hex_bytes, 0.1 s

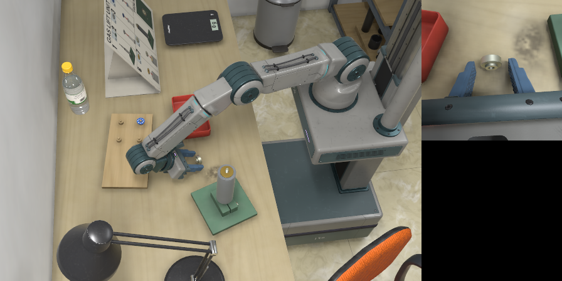R -22 1323 795, 68 64 37, 47 1 -88, 46. Camera 1341, 2 83 55, 100 -2 0

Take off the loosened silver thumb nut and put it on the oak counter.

8138027EE7F77A97F794B
